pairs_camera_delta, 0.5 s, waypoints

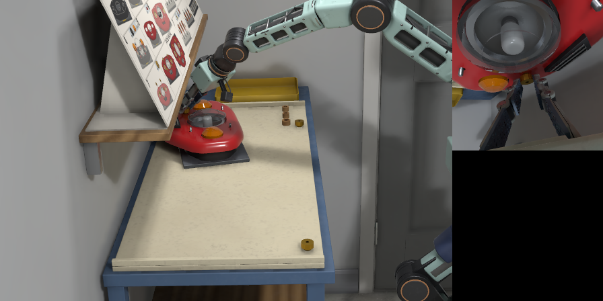R -108 -127 2075, -49 48 73, -67 33 -66, 24. Base. Camera 809, -5 -92 -40

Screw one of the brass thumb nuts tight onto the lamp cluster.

position x=-2 y=+1 z=-1 rotation rx=+0.3 ry=+11.2 rz=+5.3 grip=-9 | base forward=+0 left=+0 turn_left=+0.0
